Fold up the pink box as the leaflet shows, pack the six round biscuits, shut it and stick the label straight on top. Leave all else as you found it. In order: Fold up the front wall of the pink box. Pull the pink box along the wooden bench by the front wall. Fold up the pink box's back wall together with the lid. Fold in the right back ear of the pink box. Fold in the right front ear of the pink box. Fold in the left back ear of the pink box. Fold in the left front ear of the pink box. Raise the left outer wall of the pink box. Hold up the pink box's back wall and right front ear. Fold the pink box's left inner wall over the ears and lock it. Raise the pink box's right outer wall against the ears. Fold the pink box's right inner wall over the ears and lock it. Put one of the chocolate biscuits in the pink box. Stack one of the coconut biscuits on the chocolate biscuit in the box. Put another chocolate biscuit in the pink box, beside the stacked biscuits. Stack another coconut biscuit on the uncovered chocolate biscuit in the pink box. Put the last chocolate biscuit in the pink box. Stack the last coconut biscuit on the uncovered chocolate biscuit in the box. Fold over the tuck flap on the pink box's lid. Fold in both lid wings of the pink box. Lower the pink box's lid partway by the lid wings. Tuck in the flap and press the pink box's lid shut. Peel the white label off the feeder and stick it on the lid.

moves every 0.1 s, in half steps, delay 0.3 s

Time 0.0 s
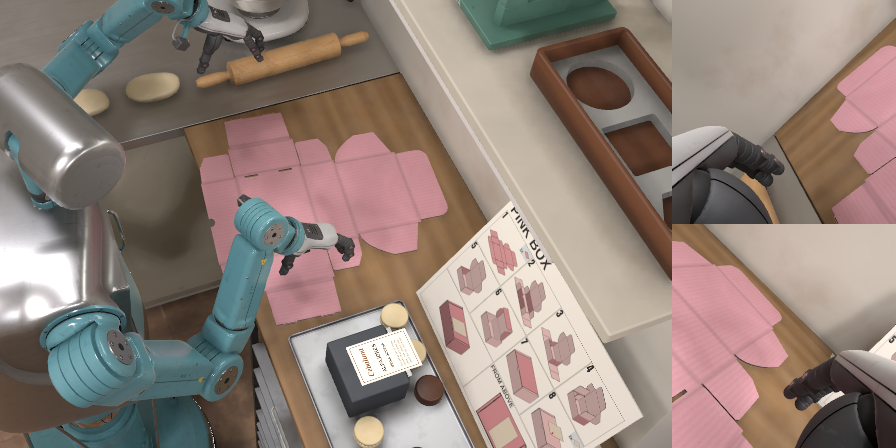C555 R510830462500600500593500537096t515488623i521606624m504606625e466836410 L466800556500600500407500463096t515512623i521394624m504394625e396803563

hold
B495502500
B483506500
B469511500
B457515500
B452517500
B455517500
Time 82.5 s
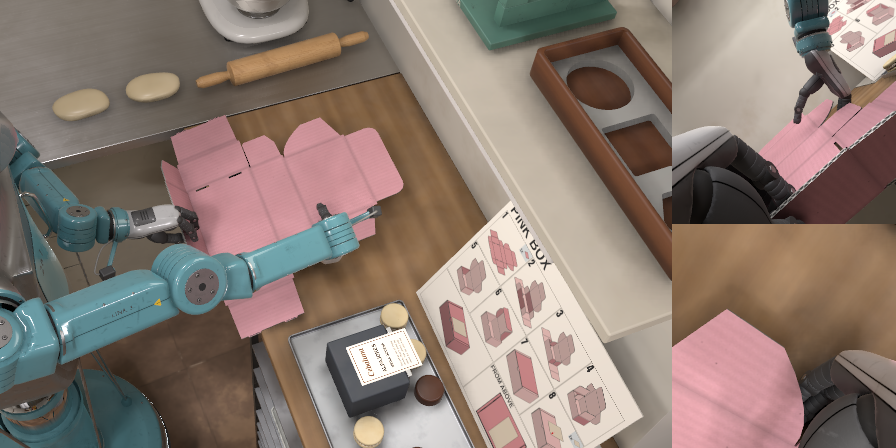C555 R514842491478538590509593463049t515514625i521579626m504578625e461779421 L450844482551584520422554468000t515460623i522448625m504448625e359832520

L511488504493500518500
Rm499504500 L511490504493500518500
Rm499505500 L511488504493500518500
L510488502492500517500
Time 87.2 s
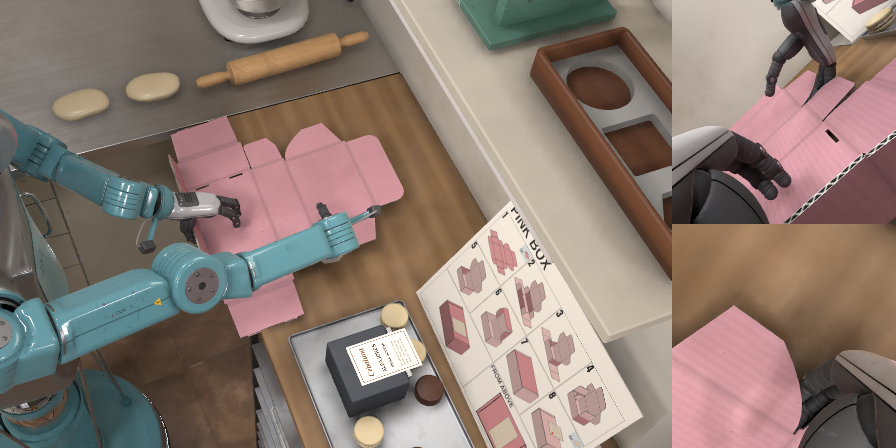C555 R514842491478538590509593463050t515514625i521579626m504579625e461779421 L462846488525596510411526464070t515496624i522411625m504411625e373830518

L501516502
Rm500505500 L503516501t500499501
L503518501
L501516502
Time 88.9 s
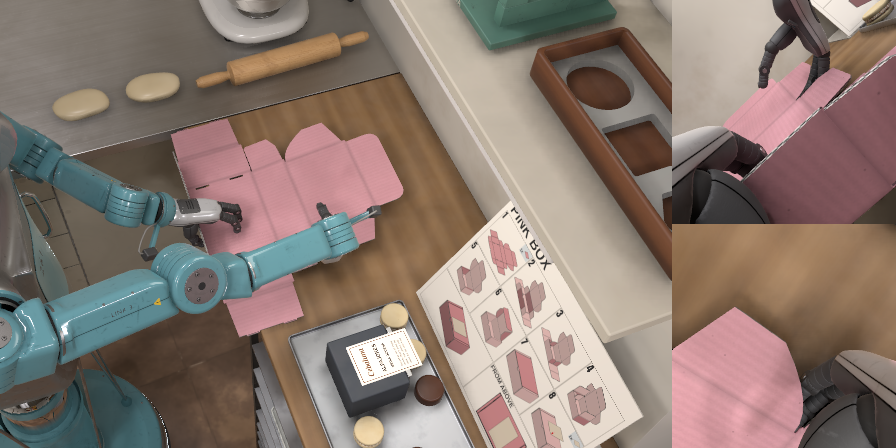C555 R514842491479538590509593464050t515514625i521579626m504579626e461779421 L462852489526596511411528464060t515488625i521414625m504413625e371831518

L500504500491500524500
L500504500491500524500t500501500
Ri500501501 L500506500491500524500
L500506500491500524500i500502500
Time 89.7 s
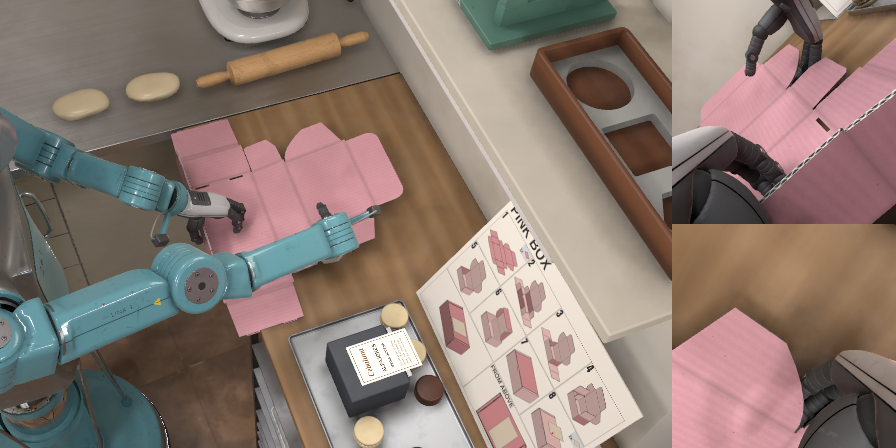C555 R514842491479538590509593464051t515514625i521580626m504580626e461779421 L462850489506600502408506462063t515492625i521416625m503413625e380828517

L496514500499500507500
Ri500499500
R503502501
R505500502503502497500m499503500e505538472
R500498500504500494500m499503499e507578438
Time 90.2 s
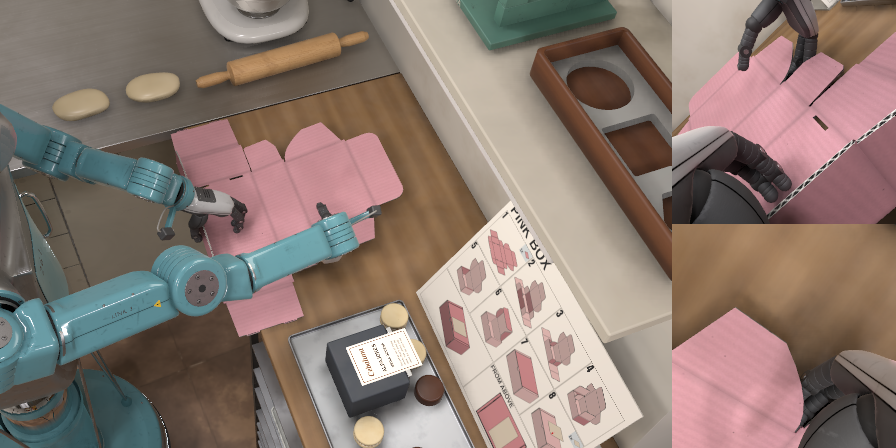C555 R514842491479538590509593464051t515514625i521580626m504579626e461779421 L462849489501600500407501463062t515492625i521415625m504414625e382827517

R494496496506500493500i499499499
R490498498508500492500
R488494499509500490500m500501500
R485488500510498487500i500499500e496540451 L495514498
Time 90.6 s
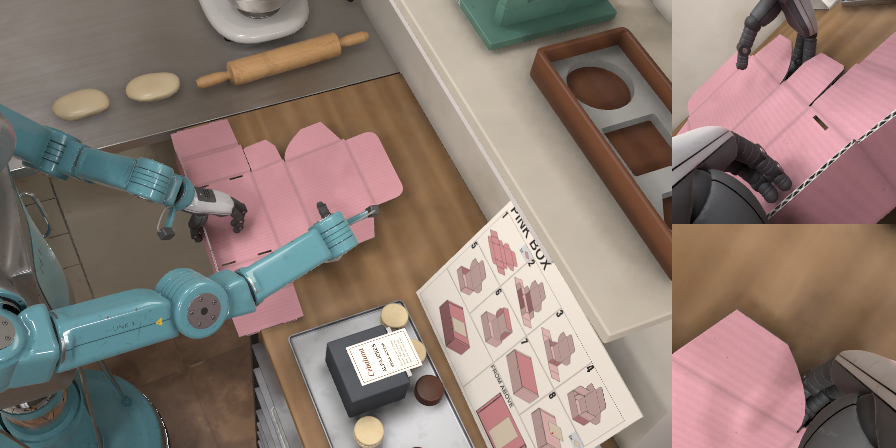C555 R514841491480537591512593465051t515514625i521579625m504581625e462791412 L462849489501600500407501463062t515492625i521415625m504415625e382828517

R482484499512498484500m500498500
R480484500513496481500
R477484502514496483500i500497500m500496500
R475484502512496484500
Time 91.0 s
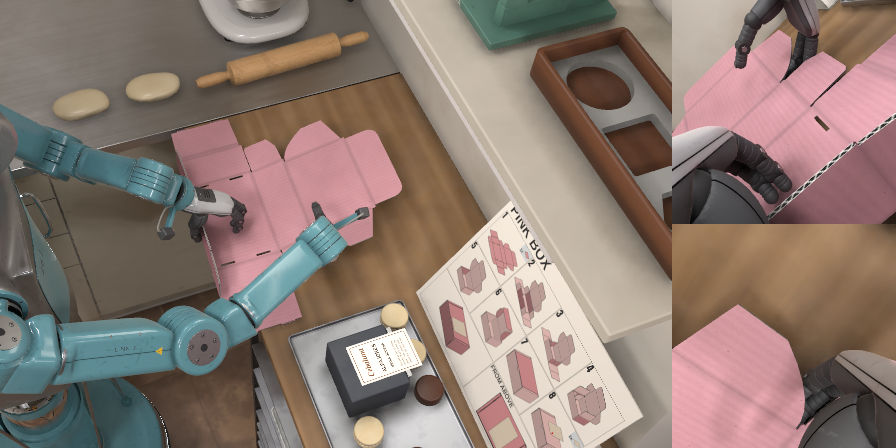C555 R511839490483532593524593472053t515514625i521581625m504583625e462800402 L462849489501600500407500463061t515492625i521417625m503417625e382828517

R475486502514494483500i500496501m499495500
R474490501514494483500m499495500
R472490501514494483500m499494500
R475490502513494481500
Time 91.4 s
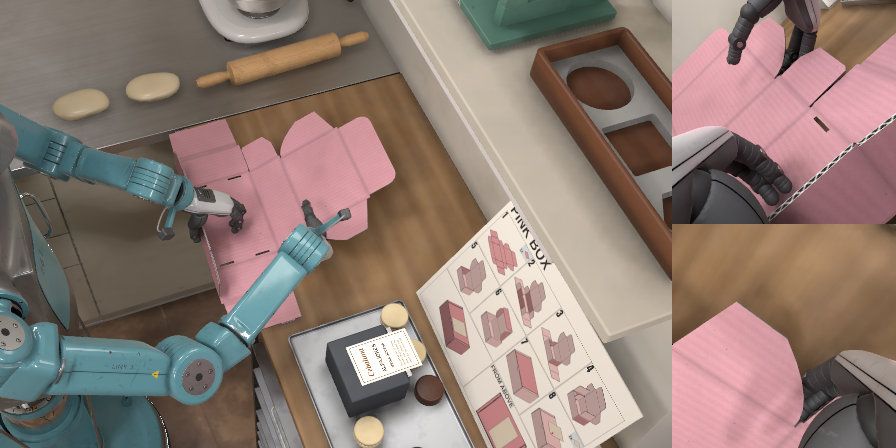C555 R508836490483527595536591480052t515514625i521580625m505582625e459806393 L462849489500600500407500463061t515493624i520418625m503418625e382828517

R477490502512494477500m499494500
R476488500509494476500
R475488498508494474500i499499499
R477490497508494474500m499495499
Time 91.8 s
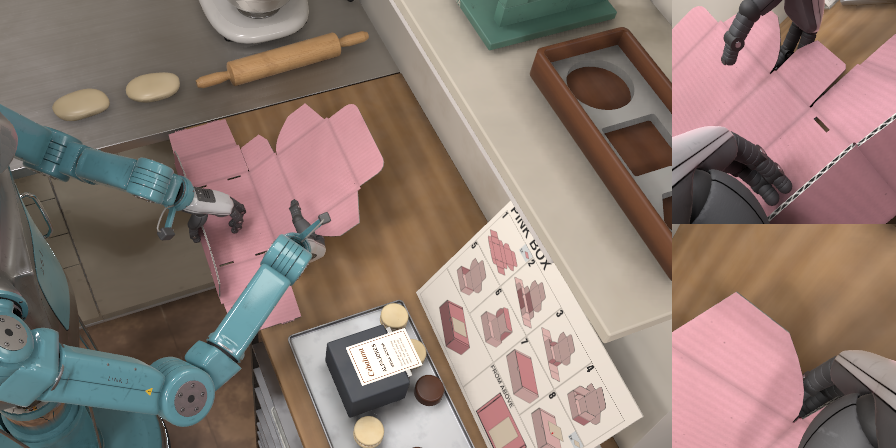C555 R503834489482522596551586490050t515514625i521578626m505581626e456812387 L462849488500600500407500462061t515493624i520418625m503418625e382828517

R477492497507494475500i500500499
R479494496507494475500i500501500m499495499
R478496494506492473500m499495499
R478496494506492473500i500502501
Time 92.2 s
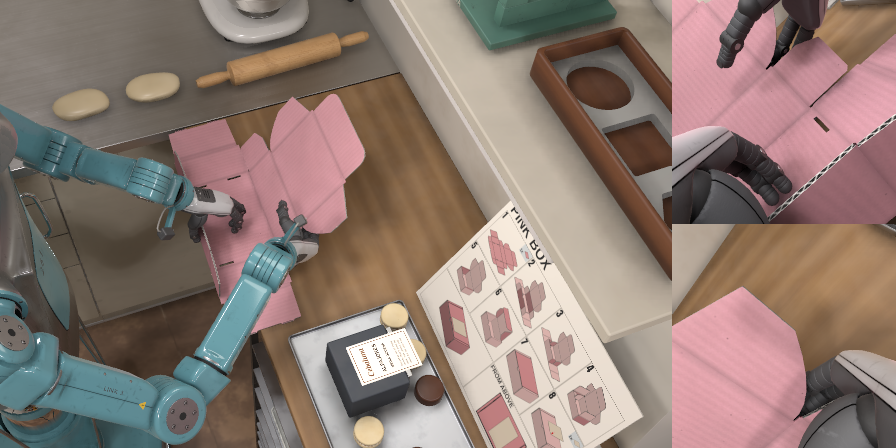C555 R499832488482521596566575496050t515514625i521577625m504580626e453815381 L462849488500600500407500462061t515493624i520418625m503418625e382828517

R478496494504492474500i500501500m500495498
R477498493504492474500
R477500493504490474500
R477502493504490474500
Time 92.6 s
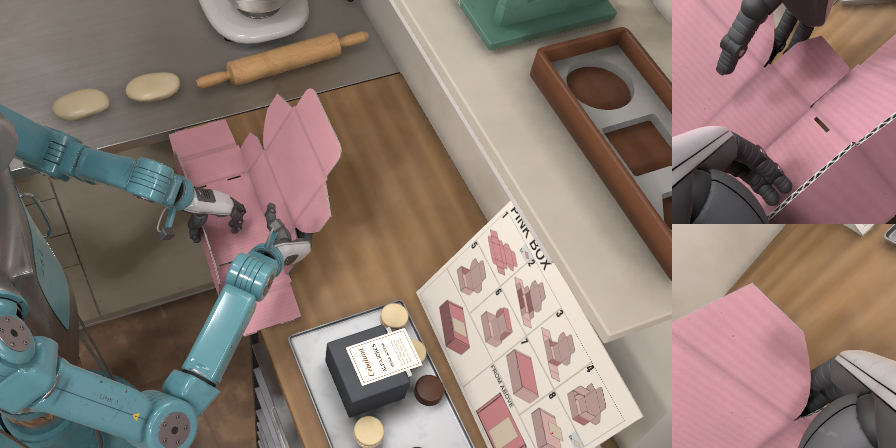C555 R495831487481521596579561503050t515514625i521579626m504579625e450818377 L462849488500600500407500463061t515493624i520418625m503418625e382828517

R480502494506490473500
R481504491504490474500m500496500
R481504491504490474500
R481504491504490474500
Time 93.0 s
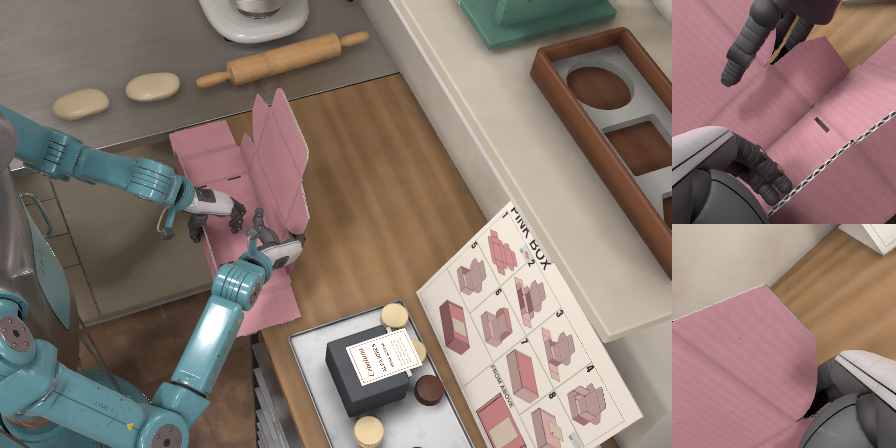C555 R490831485478522595590542511050t515514625i521579625m504579625e447820372 L462849488500600500407500463061t515493624i520418625m503418625e382828517

R481506491505490476500
R481506491505490476500
R484506494502492479500
R492504497501494488500
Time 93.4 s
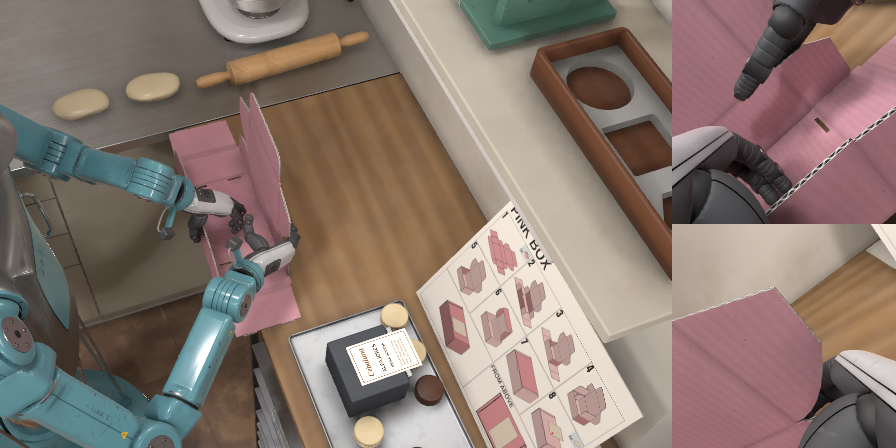C555 R486832483475523594595525519050t515514625i521579625m504579625e444821368 L462849488500600500407500463061t515493624i520418625m503418625e382828517

hold
R500502500500500500500
hold
hold
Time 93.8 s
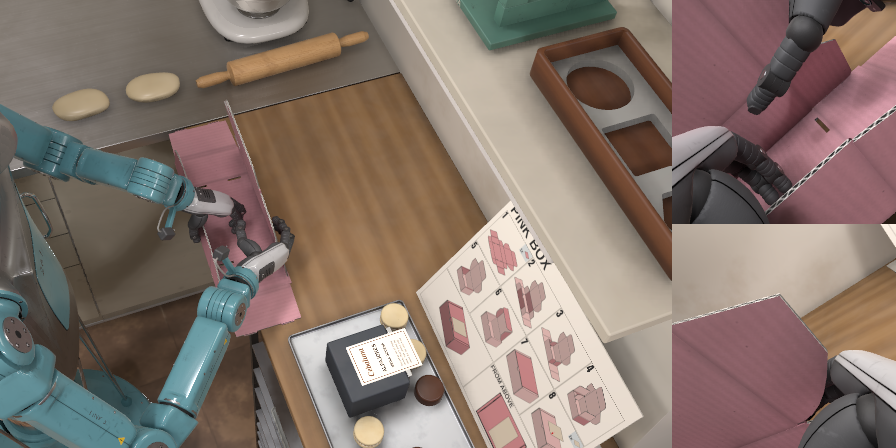C555 R484832482474524594596518522050t515514625i521579625m504579625e444821365 L462849488500600500407500463061t515493624i520418625m503418625e382828517

R502500499m500497499
hold
R491504495502496490500
R481510491504490479500
R478512490503488472500
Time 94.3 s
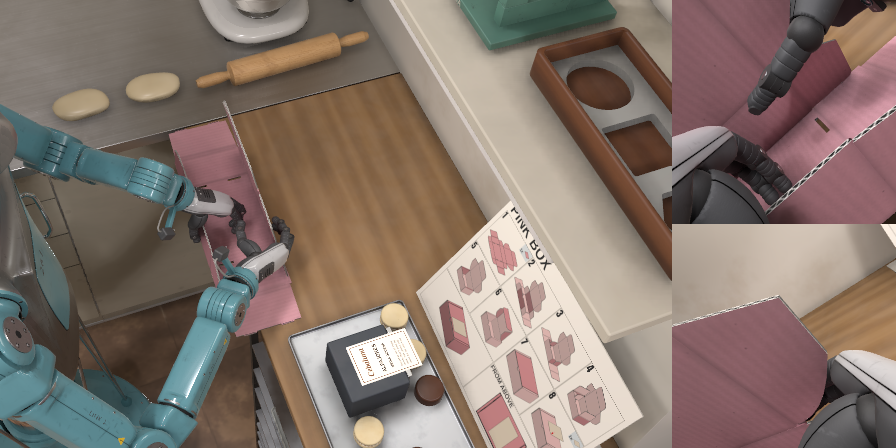C555 R484832482474524594596518522050t515514625i521579625m504579625e444821365 L462849488500600500407500463061t515493624i520417625m503418625e382828517

R483512490502488475500
R485512491503488477500
R488514492503488477500
R488514492503488477500
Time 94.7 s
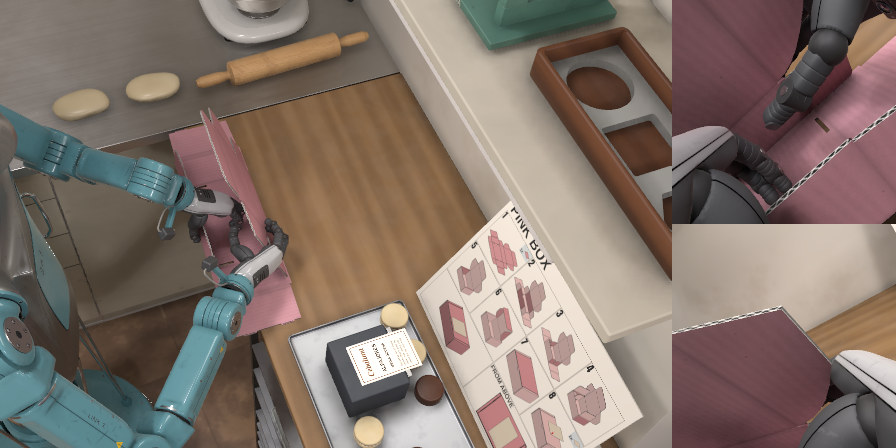C555 R479835480471526592595500530050t515514625i521579625m504579625e443821362 L462849488500600500407500463061t515493624i520417625m504418625e382828517

R490514491502490479500m500497500
R493508494501494488500
hold
R500504500
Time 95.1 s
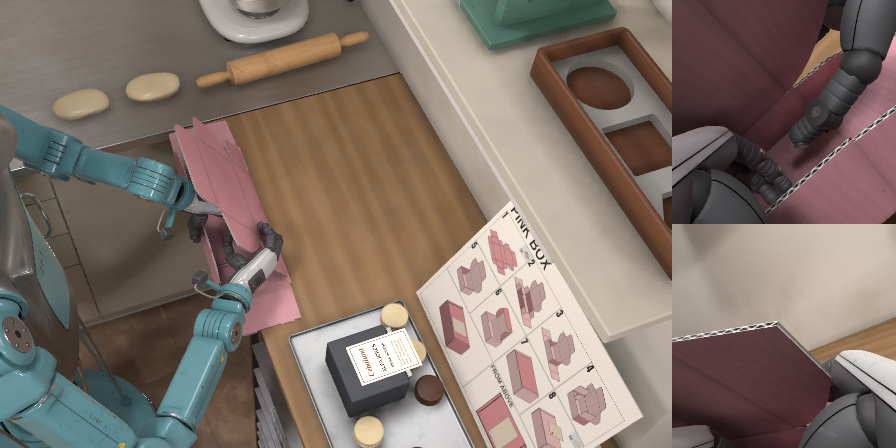C555 R477837478468529590591484537050t515514625i521579625m504580625e445819360 L462849488500600500407500463061t515493624i520417625m504417625e382828517

Rm500495499
hold
R497504499499498498500m499495499
R494510496500494489500
R491514495501492487500m499494499
R491514495500494491500
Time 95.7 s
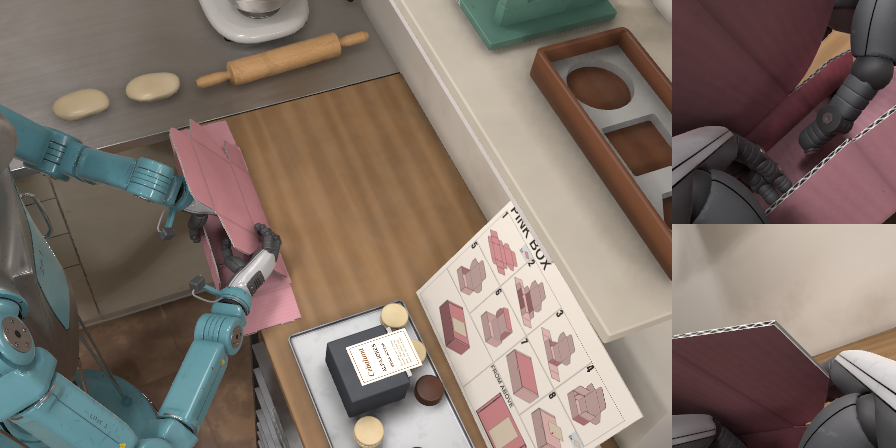C555 R476837478468529590591483538051t515514625i521579625m505580625e445818359 L462849488500600500407500463061t515493624i520417625m504417625e382828517

R492512497500496496500
Rm500491499
R496510500m500490499
Rm500489498
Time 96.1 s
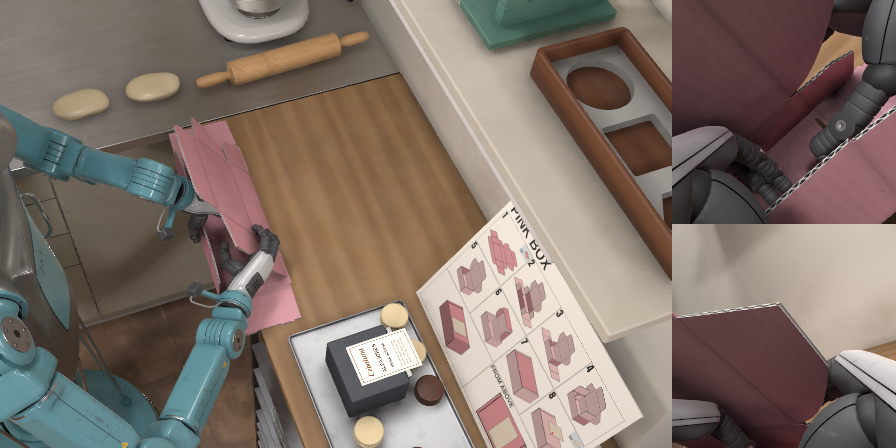C555 R475839477467531589587475541052t515514625i521580625m504583626e446817359 L462849488500600500407500463061t515493624i520417625m504417625e382828517

Ri501499500m499488498
R496508500497500503500i501498500m499487498
R503500503496504511500
R512492508495508518500m499486498
R518486512496510521500i499499500m499487497
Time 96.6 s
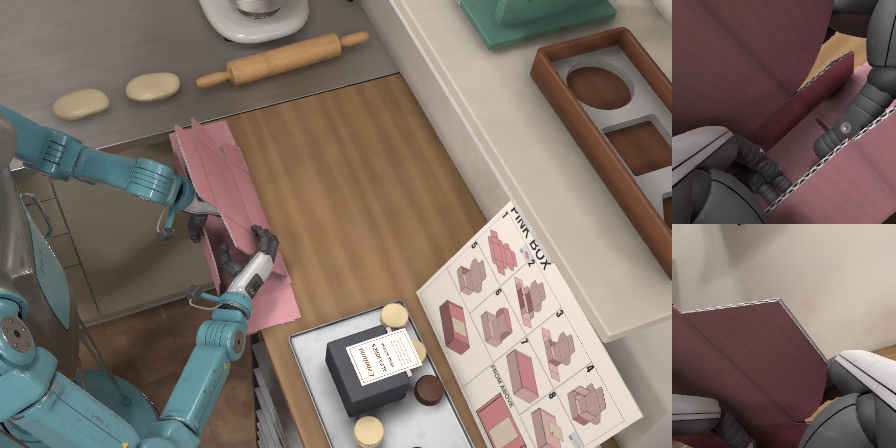C555 R475839477467531589587474542053t515514625i522580625m504583626e446817359 L462849488500600500407500463061t515493624i520417625m504417625e382828517

R523484512497510523500i499500500
R527484512497510523500
R530484513497510523500i500501500m500497499
R530490513496510521500m501500500
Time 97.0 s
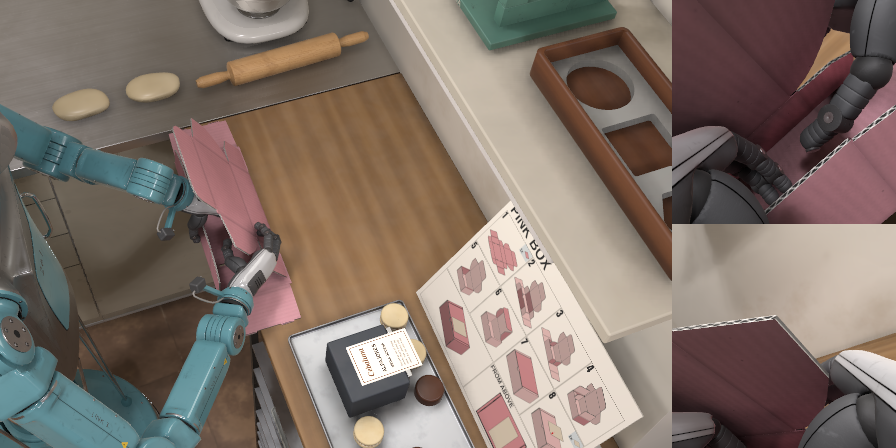C555 R478836479468529590592486537047t515514625i521578625m503573624e446818360 L462849488500600500407500463061t515493624i520417625m504417625e382828517

R530492513496510521500m501502501
R532494512496510521500m501503501
R532498512498510521500m500504501
R530502513497510519500m500504501
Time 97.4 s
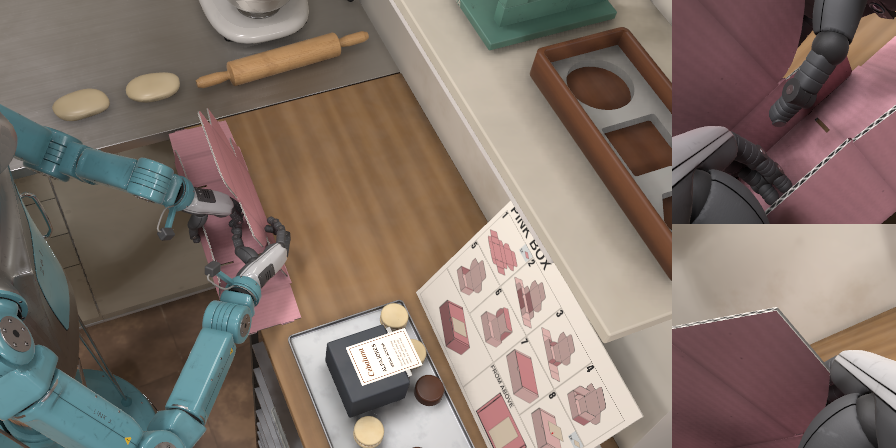C555 R484833482470526592595502530047t515514625i521579625m504572624e448817364 L462849488500600500407500463061t515493624i520417625m504417625e382828517

R530504513495510519500m500504501e508496523
R530508513496512521500m500503500
R529510511497510519500m500502500
R518508507499506512500
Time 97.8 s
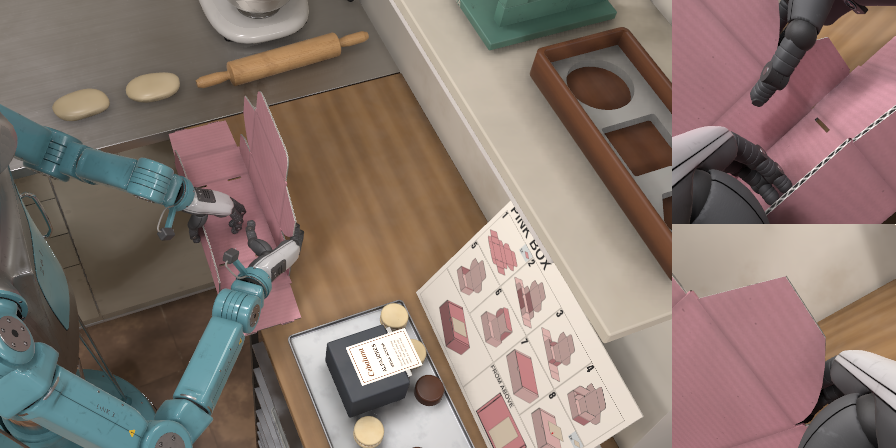C555 R490833484473524593596514525049t515514625i521579625m504577625e450816368 L462849488500600500407500463061t515493624i520417625m504417625e382828517

hold
hold
hold
hold
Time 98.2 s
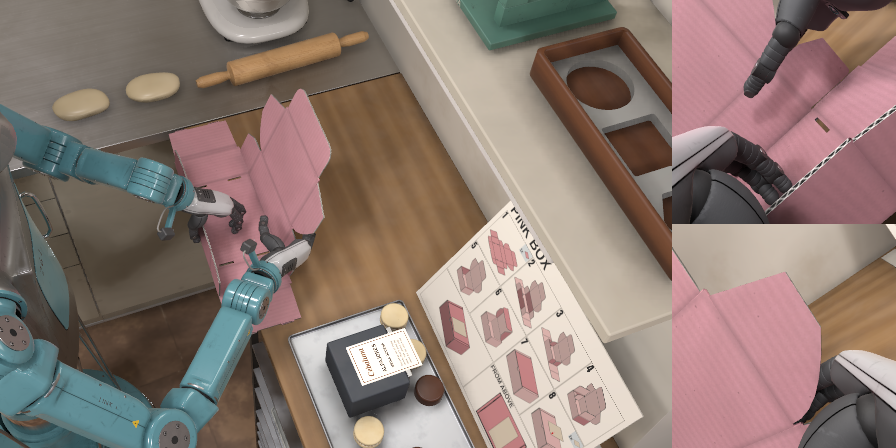C555 R494834486475523594595525519050t515514625i521579625m504579625e451816371 L462849488500600500407500463061t515493624i520417625m504417625e382828517

hold
R503502501
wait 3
R516508471498494490500
R526520440497486477500
R517542420496484471500
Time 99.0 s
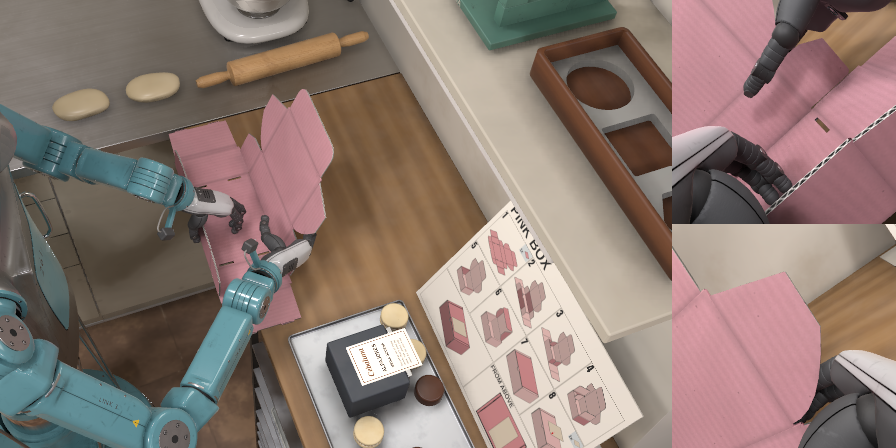C555 R494835486475523594595525519050t515514625i521579625m504579625e451816372 L462849488500600500407500463061t515493624i520417625m504417625e382828517

R496554421497484473500
R479538448
R478508475499496494500i500499500
R474492490
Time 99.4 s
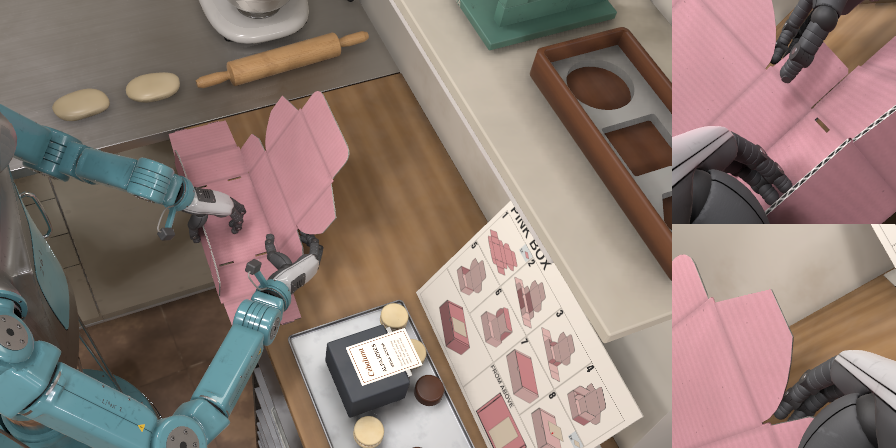C555 R496842472471530591596508528050t515514625i521580625m504579625e457806360 L462849488500600500407500463061t515493624i520417625m504417625e382828517

R473488492i500498500
R472488495
R471488498i500497500
R470490502
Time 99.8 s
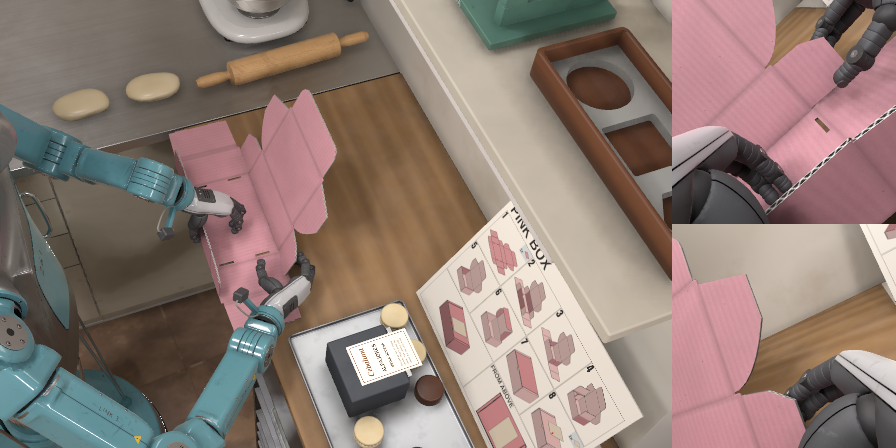C555 R492843468470531590595506530051t515514625i521581625m504579625e453808355 L462849488500600500407500463061t515493624i520417625m504418625e382828517

R473490508i500496500
R474492511e484516503
R474492516
R478494519
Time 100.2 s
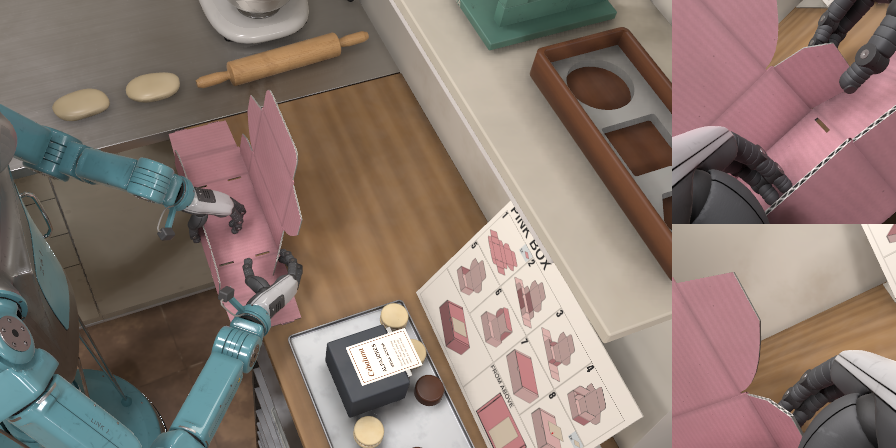C555 R485840468470531590595506530051t515514625i521580625m504579625e447813353 L462849488500600500407500463061t515493624i520417625m504417625e382828517

R479494522
R483494525i501497500
R487496525
R491498528
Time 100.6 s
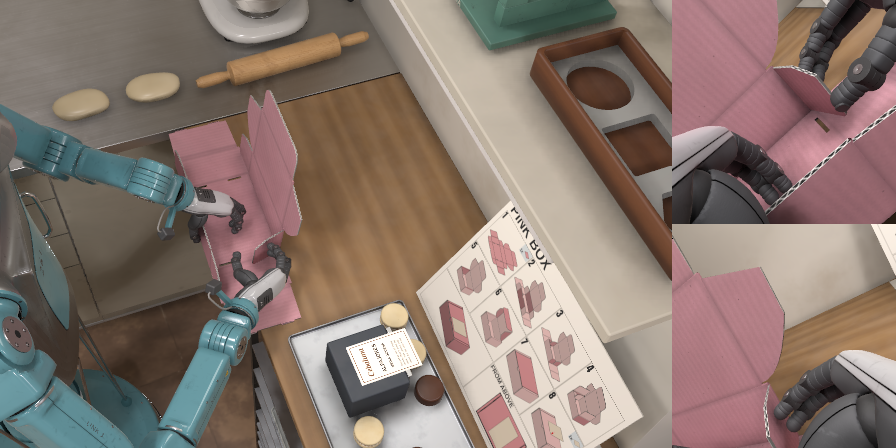C555 R481839471470531590595506530050t515514625i521579625m504579625e444817355 L462849488500600500407500463061t515493624i520417625m504417625e382828517

R495500528
R498500529i500501500
R501502526
R504504524i500502500
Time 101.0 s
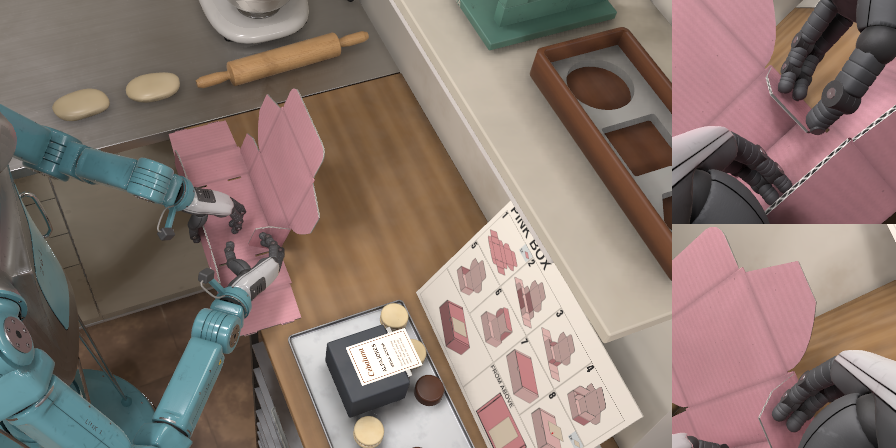C555 R478838477470531590595506530049t515514625i522577625m504579625e442820360 L462849488500600500407500463061t515493624i520417625m504417625e382828517

R503506523
Ri499502500
R502502505
hold
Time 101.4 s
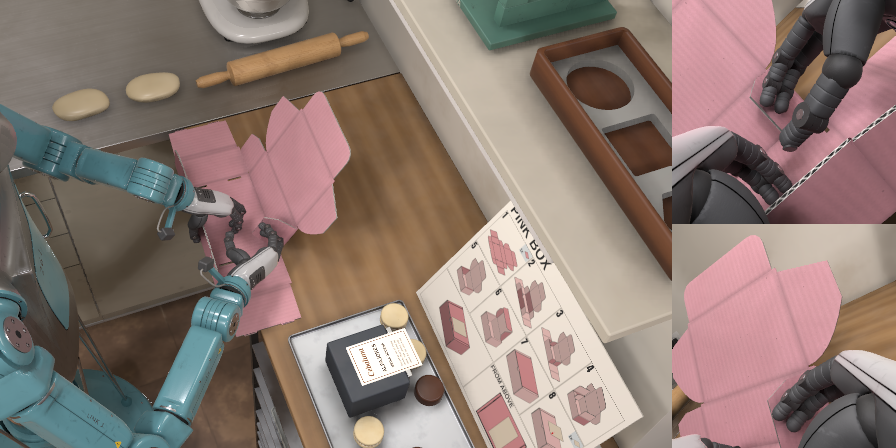C555 R478838482470531590595506530049t515514625i522578625m504579625e442822365 L462849488500600500407500463061t515493624i520417625m504417625e382828517

Rm500501500
hold
R502500495
R502498484
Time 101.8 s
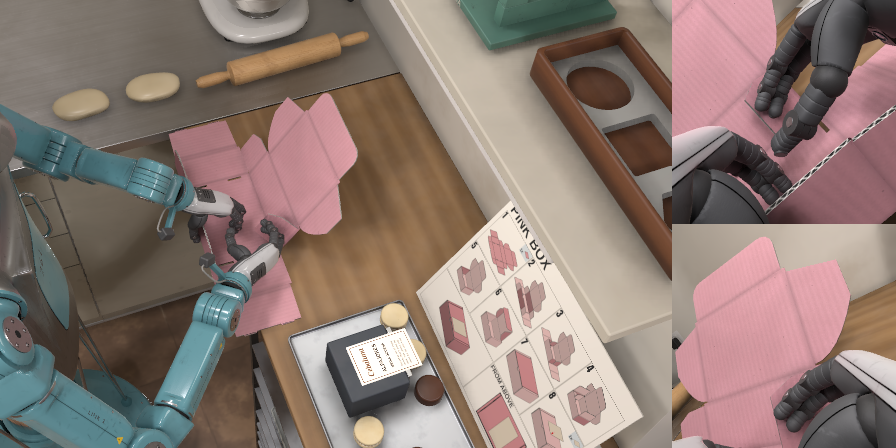C555 R478838483470531590595506530050t515514625i521579625m504579625e442822365 L462849488500600500407500463061t515493624i520417625m504417625e382828517

R503498472
R502500466
R506502464i501500500
R511504467
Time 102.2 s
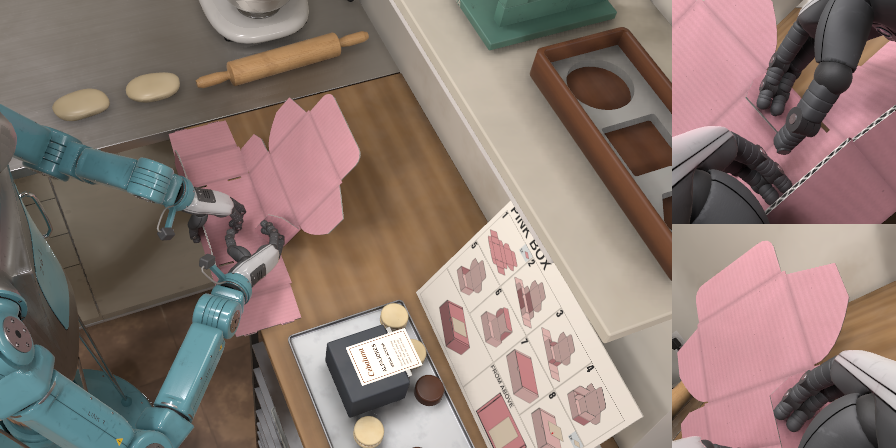C555 R478838481470531590595506530050t515514625i521579625m504579625e442821362 L462849488500600500407500463061t515493624i520417625m504417625e382828517

R511504475
hold
hold
hold
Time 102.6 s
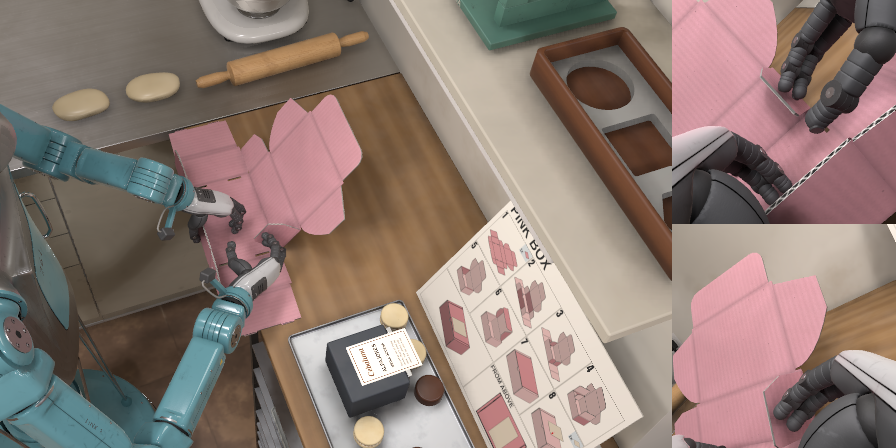C555 R480838473470531590595506530050t515514625i522579625m504580625e443818356 L462849488500600500407500463061t515493624i520417625m504417625e382828517

Ri499500500
R503500497t500503500i499497500m500498500
R505502481t500505500i500495500m500495500
R506504464499498498500t500505500i500495500
R506506454500496496500t500505500i500495500m500495500
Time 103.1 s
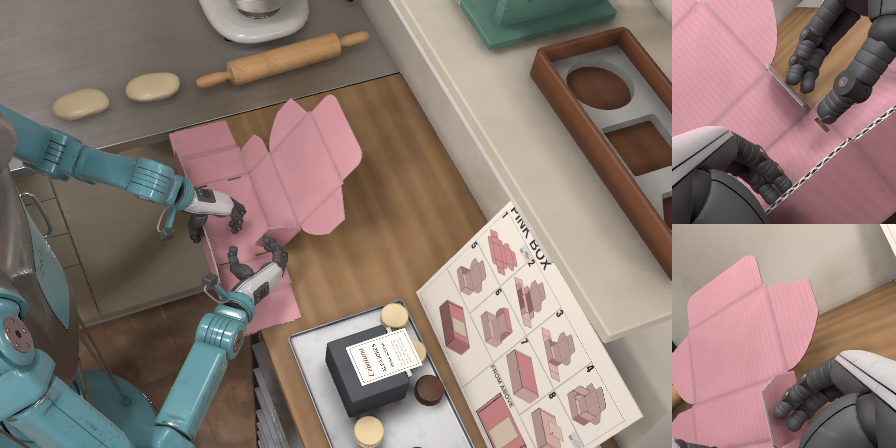C555 R480838473470531590595506530050t515514625i521579625m504580625e444818356 L462849488500600500407500463061t515493624i520417625m504417625e382828517

R502504451t500504500i500495500m500495500
R498506451500498496500t500504500i500495500
R492506453500498496500t500504500i500495500m500495500
R489506455500496496500t500505500i500495500m500496500
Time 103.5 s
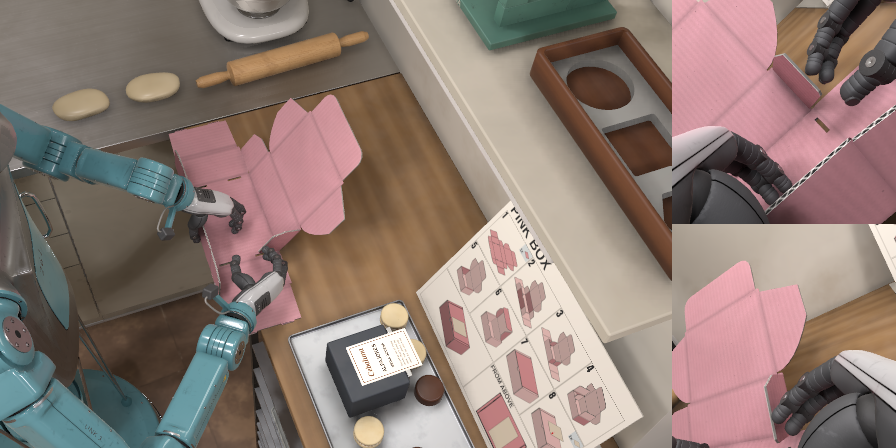C555 R481839465469532590595504531039t515520625i521573625m504574625e445812348 L462849488500600500407500463061t515493624i520417625m504417625e382828517

R485506456t500505500i500495500m500495500
R480504459501498497500t500505500i500495500m500495500
R472506462500498496500t500505500i500495500m500495500
R468506466500496496500t500505500i500494500m500495500
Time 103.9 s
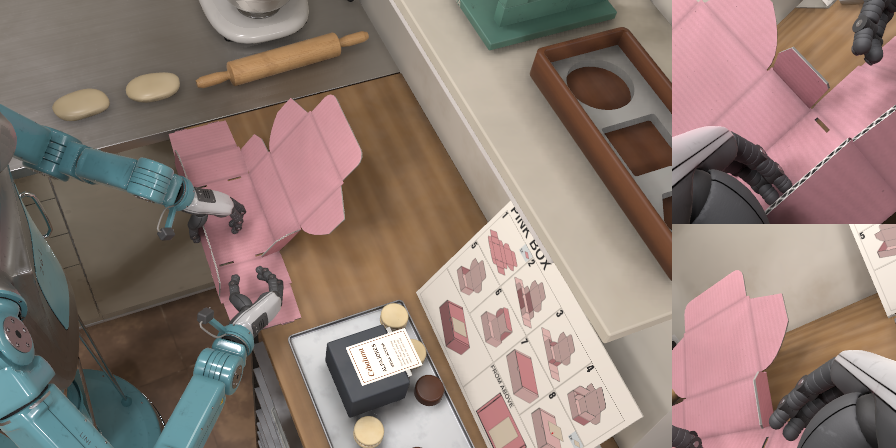C555 R479840455469532589594501533028t515524625i521567625m504568625e443807339 L462849488500600500407500463061t515493624i520417625m504417625e382828517

R466508472500496496500t500505500i500494500m500495500
R460506478t500505500i500494500m500495500
R455506487501498497500t500505500i500494500m500495500
R453506499500498496500t500505500i500494500m500495500
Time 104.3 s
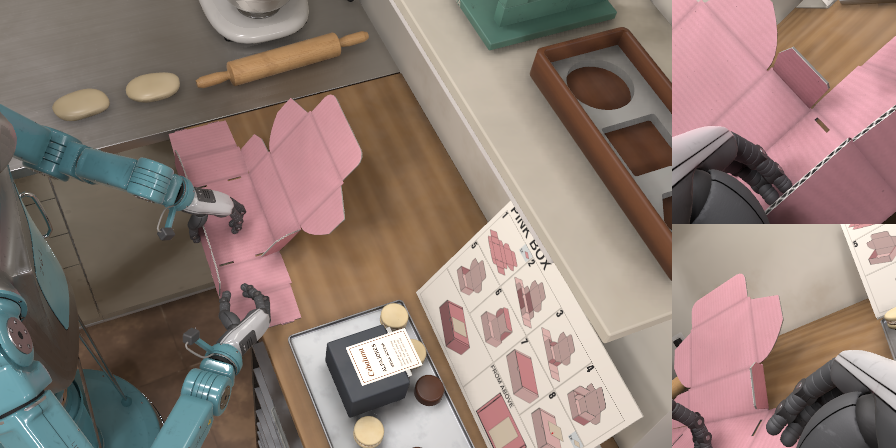C555 R473841447468533589594498534016t515530625i521561626m504562625e438806333 L462849488500600500407500463061t515493624i520417625m504417625e382828517

R457506510500498496500t500506500i500494500m500495500
R461506521500496496500t500506500m500495500
R468506532t500506500m500495500
R481506541501498497500t500504499i500497499m500499500
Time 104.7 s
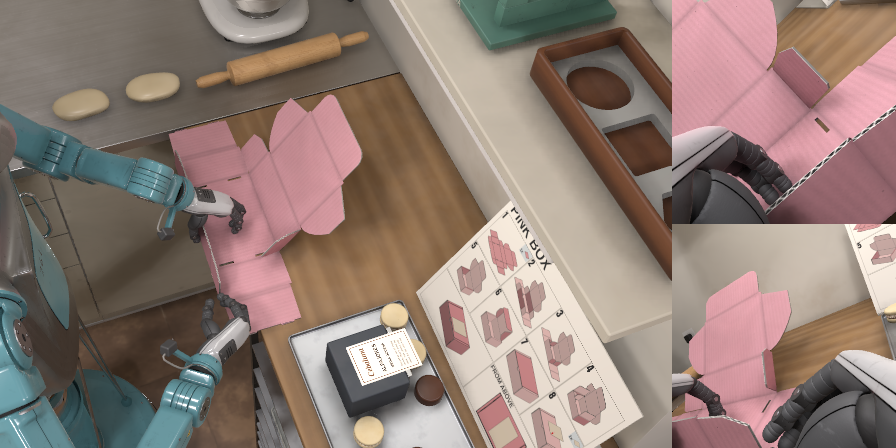C555 R463842446468534588593495536003t516537625i521553626m504556625e430809330 L462849488500600500407500463061t515493624i520417625m504417625e382828517

R493504544500498496500t501512496i499492497m500497499
R510502533t501518493i499488495m500495497
R523500518t503526488i498482492m500492496
R531500510i498483491
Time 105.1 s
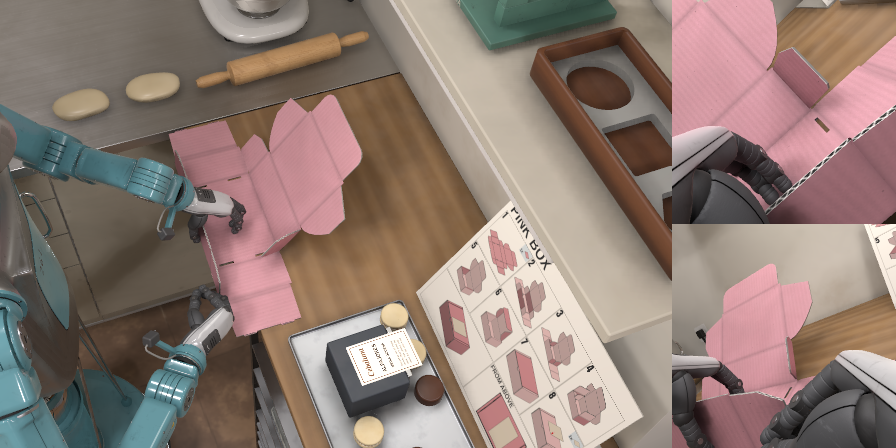C555 R458843452467534588592493537000t515541625i521551626m504552625e427816336 L462849488500600500407500463061t515493624i520417625m504417625e382828517

R535500509t504522489i498484492
R534500513t504520491
R534498518t504522489i498483492
R529498522
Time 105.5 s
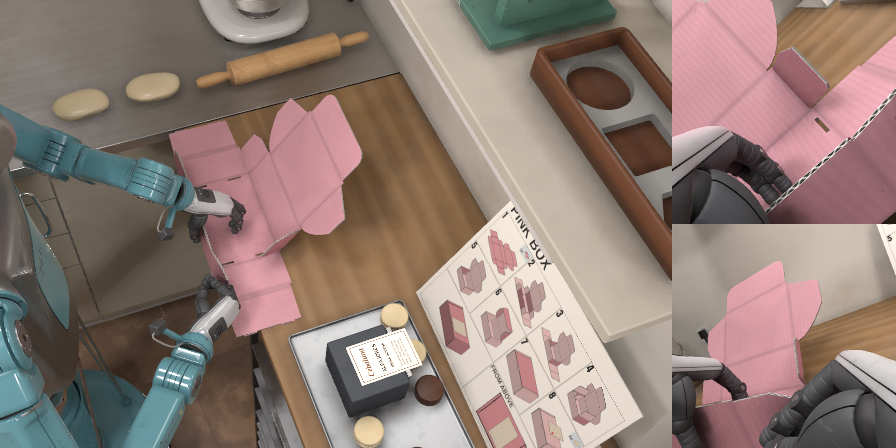C555 R463843456467535588592492538000t514545623i521550625m504549624e432816339 L462849488500600500407500463061t515493625i520417625m504417625e382828517

R524500524
R518500527
R517500529
R514500531
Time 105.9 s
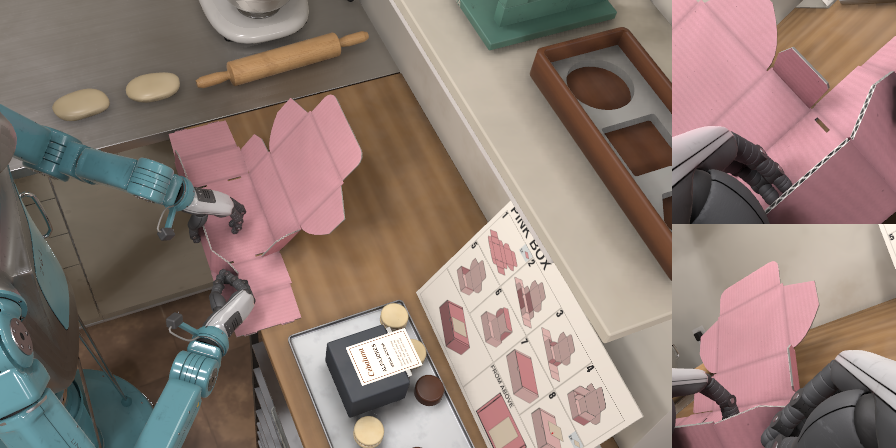C555 R469843460467535588592492538000t514546623i521550625m504549624e438815344 L462849488500600500407500463061t515493625i520417625m504417625e382828517

R507502532
R503500531
R499500531
R495500533
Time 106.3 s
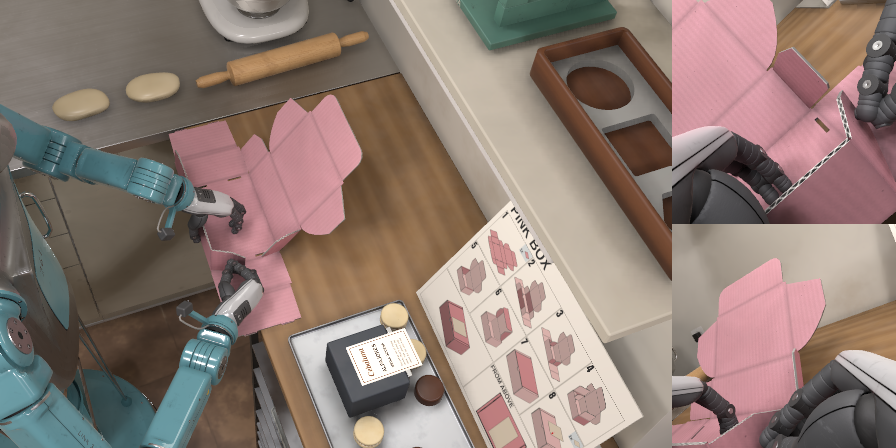C555 R471843467467535588592492538000t513546623i521549625m504549624e440817349 L462849488500600500407500463061t515493624i520417625m504417625e382828517

R493502529
R493502523
R491502519
R491502515
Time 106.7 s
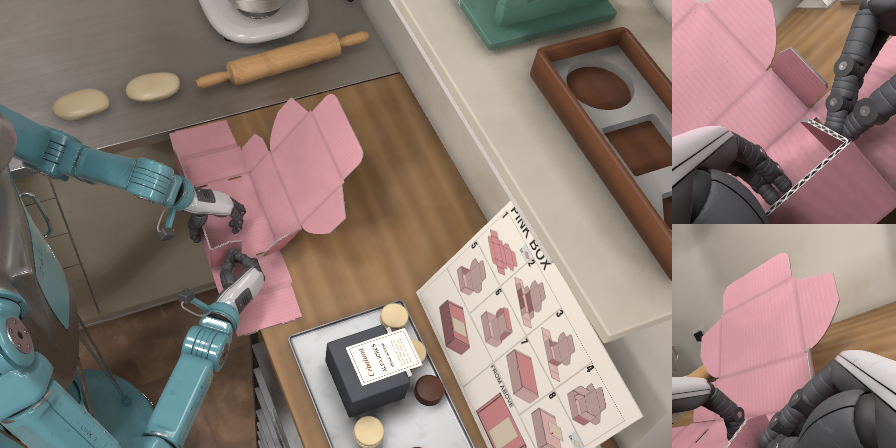C555 R471843472467535588592492538000t513546623i521549625m504549624e439820354 L462849488500600500407500463061t515493624i520416625m504417625e382828517

R490502513t504518491i498486493m501495497
R495502509t503511496i499491496m501498499
Rt504512495i498489495m501497498
Rt503510496i498491496m500497498
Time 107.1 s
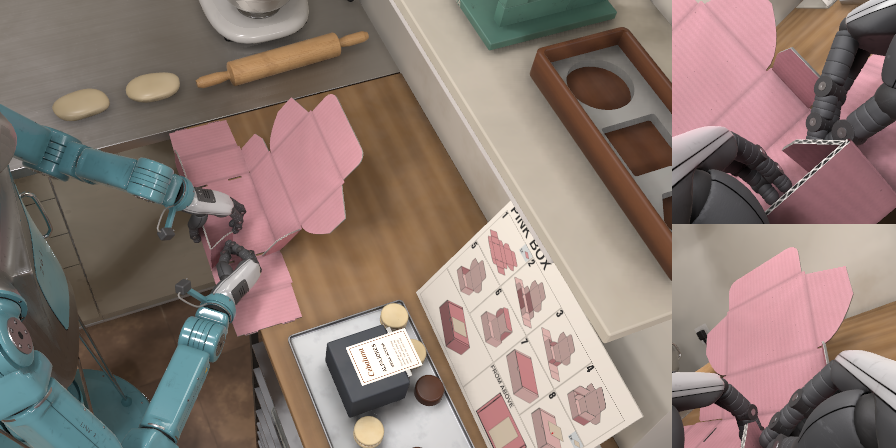C555 R469843476467535588592492538000t513546623i521549625m504550624e437823357 L462849488500600500407500463061t515492624i520417625m504417625e382828517

Rt503513494i498489495m500496498
R500500500t504516493i499487494m500495498
R505500496t504519491i498484493m501494497
R511500486t505521490i498483492m501493497
